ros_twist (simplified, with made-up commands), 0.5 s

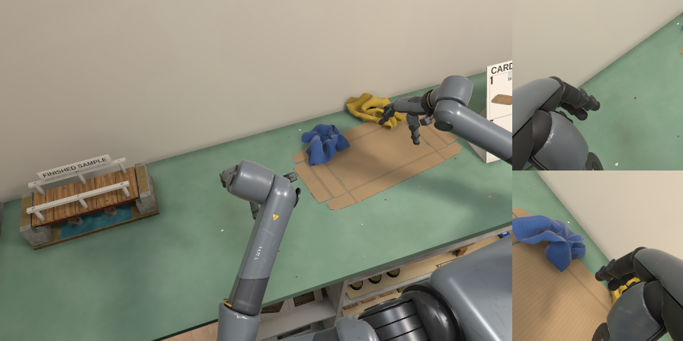R 600 -199 143, 0 0 -100, 97 26 0, 96, tips 17 -13 122, 29 106 123, 6 107 125, -18 107 121. L 519 313 213, 0 0 -100, -100 0 0, 96, tips 17 13 122, 29 -106 123, 6 -107 125, -18 -107 121. Camera -50 464 1027, 60 -19 -77, -38 -92 -7

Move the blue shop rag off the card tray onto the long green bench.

right_twist: {linear: {x: 0.006, y: -0.007, z: -0.021}, angular: {x: 0.00, y: 0.00, z: 0.00}}
right_gripper: {position: 0.096}
right_thumb: {thumb_x: 0.000, thumb_y: 0.000, thumb_z: 0.000}
right_index: {index_x: 0.000, index_y: 0.000, index_z: 0.000}
right_middle: {middle_x: 0.000, middle_y: 0.000, middle_z: 0.000}
right_ring: {ring_x: 0.000, ring_y: 0.000, ring_z: 0.000}
left_twist: {linear: {x: 0.051, y: -0.079, z: -0.016}, angular: {x: 0.00, y: 0.00, z: -0.08}}
left_gripper: {position: 0.096}
left_thumb: {thumb_x: 0.000, thumb_y: 0.000, thumb_z: 0.000}
left_index: {index_x: 0.000, index_y: 0.000, index_z: 0.000}
left_middle: {middle_x: 0.000, middle_y: 0.000, middle_z: 0.000}
left_ring: {ring_x: 0.000, ring_y: 0.000, ring_z: 0.000}
